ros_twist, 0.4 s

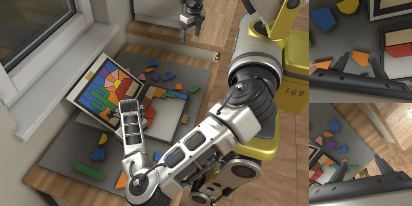R 300 -329 201, 0 0 -100, -50 -87 0, 81. L 368 198 47, 0 0 -100, -41 -91 0, 66. Base. Camera 132 637 839, 22 -63 -75, -94 -33 0

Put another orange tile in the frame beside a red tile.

right_twist: {linear: {x: 0.000, y: 0.000, z: 0.000}, angular: {x: 0.00, y: 0.00, z: 0.00}}
right_gripper: {position: 0.081}
left_twist: {linear: {x: -0.001, y: -0.003, z: -0.018}, angular: {x: 0.00, y: 0.00, z: 0.00}}
left_gripper: {position: 0.066}
cmd_vel: {linear: {x: 0.000, y: 0.000}, angular: {z: 0.000}}
